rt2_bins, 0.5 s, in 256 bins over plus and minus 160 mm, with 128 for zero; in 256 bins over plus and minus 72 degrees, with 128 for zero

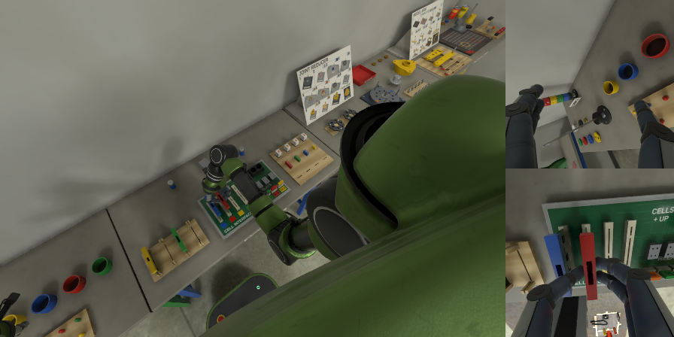R 472 -167 105, -10 -4 -99, 3 -100 4, 10, tips 0 -14 145, 12 14 146, -12 13 147. L 473 511 248, 63 47 -62, -50 -37 -78, 126, tips 0 75 145, 12 -74 147, -12 -74 147. Base. Head -37 57. Camera 89 -41 927, 43 -33 -84, -60 -80 0

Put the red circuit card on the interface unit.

0 128 128 124 128 128 128 255 128 131 126 128 125 127 128 126 127 128 128 128 128 128 128 0 128 128 128 128 128 128 128 128 128 128 128 128 128 128
